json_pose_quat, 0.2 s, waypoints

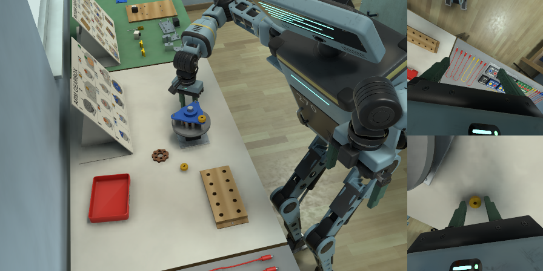R 341 -449 842, 0 0 -100, 61 -80 0, 41. L 367 361 1221, 0 0 -100, 0 100 0, 110. Base. Camera 885 712 1894, -33 -64 -69, -87 49 -4
{"right": {"position": [0.341, -0.449, 0.842], "rotation": [0.000, -0.948, -0.319, 0.000], "gripper": 0.041}, "left": {"position": [0.367, 0.361, 1.221], "rotation": [0.001, -0.001, 1.000, -0.001], "gripper": 0.110}, "base": [0.000, 0.000, 0.000]}

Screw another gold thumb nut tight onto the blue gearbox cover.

{"right": {"position": [0.341, -0.449, 0.836], "rotation": [0.000, -0.948, -0.319, -0.002]}, "left": {"position": [0.366, 0.361, 1.221]}}
